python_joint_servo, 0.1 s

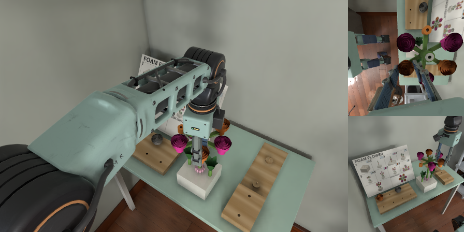R joints -17 1 -13 106 0 72 79, 414 29 292, 1 0 -100, 97 26 1, 45. Torso joints 230. Base. Camera 84 -157 842, 53 43 -73, 58 -81 -6
arm.servo_j([-0.294, 0.015, -0.218, 1.859, 0.001, 1.262, 1.382])
arm.gripper.move(0.045)
torso.move(0.230)
base.move(0.000, 0.000, 0.000)

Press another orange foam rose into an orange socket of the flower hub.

arm.servo_j([-0.293, 0.022, -0.219, 1.848, 0.006, 1.274, 1.379])
arm.gripper.move(0.061)
